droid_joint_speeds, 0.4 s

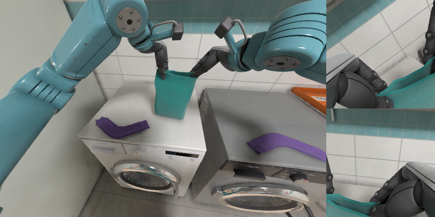R joints 114 39 -77 117 58 -69 106, 558 -37 284, 26 61 -75, 96 -19 18, 0, tips 13 36 126, 21 50 126, 4 50 127. L joints 103 23 -54 106 53 -103 68, 560 65 279, 19 -17 -97, -98 0 -19, 3, tips 15 -34 126, 22 -51 126, 3 -52 126. Torso joints 217. Base. Head 9 40. Camera 191 13 430, 76 11 -65, 15 -99 0

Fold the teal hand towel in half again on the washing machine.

[-0.09, 0.08, -0.08, 0.30, -0.25, -0.02, 0.24, 1.00, 0.000, 0.000, 0.000, 0.000, 0.000, 0.000, 0.000, 0.000, 0.000, -0.09, 0.12, -0.10, 0.35, -0.04, 0.00, 0.23, 1.00, 0.000, 0.000, 0.000, 0.000, 0.000, 0.000, 0.000, 0.000, 0.000, 0.002, 0.000, 0.000, 0.000, 0.00, 0.00]
